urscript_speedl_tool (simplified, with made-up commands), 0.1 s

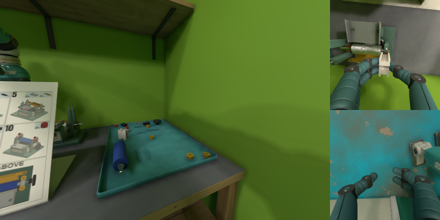R 99 700 -466, 0 100 0, -41 0 91, 33, tips 0 -26 146, 12 24 147, -12 24 147. L -606 56 463, 4 100 2, -90 4 -44, 15, tips 0 15 145, 12 -17 146, -12 -17 146. Base. Head 46 11. Camera 1047, 0 19 98, 100 0 0

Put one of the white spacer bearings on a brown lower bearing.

right: speedl(in_tool([0.000, 0.000, 0.000, 0.00, 0.00, 0.00]), a=5)
right: rq_move(188)
right: set_thumb([0.000, 0.000, 0.000])
right: set_index([0.000, 0.000, 0.000])
right: set_middle([0.000, 0.000, 0.000])
left: speedl(in_tool([0.017, 0.007, 0.023, 0.00, 0.00, 0.00]), a=5)
left: rq_move(254)
left: set_thumb([0.000, 0.000, 0.000])
left: set_index([0.000, 0.000, 0.000])
left: set_middle([0.000, 0.000, 0.000])
set_base([0.000, 0.000, 0.00])
set_head([0.00, 0.00])
